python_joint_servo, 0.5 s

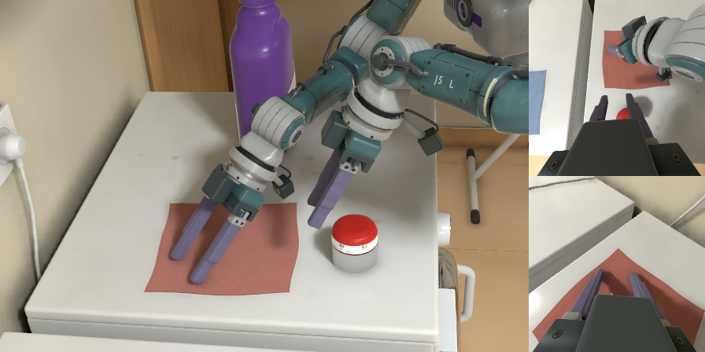R joints 23 15 -23 75 3 -51 29, 505 -209 16, 69 -6 -72, -8 -100 0, 50. L joints 74 5 -93 91 52 -69 54, 370 -90 110, 36 -28 -89, -61 -79 0, 33. Torso joints 633. Camera 872 582 749, -44 -69 -57, -81 58 -8
right.servo_j([0.399, 0.269, -0.404, 1.314, 0.046, -0.898, 0.503])
right.gripper.move(0.050)
left.servo_j([1.289, 0.083, -1.628, 1.589, 0.902, -1.201, 0.951])
left.gripper.move(0.033)
torso.move(0.633)

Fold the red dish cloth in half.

right.servo_j([0.534, 0.132, -0.367, 1.061, -0.166, -0.891, 0.687])
left.servo_j([1.289, 0.085, -1.627, 1.592, 0.903, -1.201, 0.951])
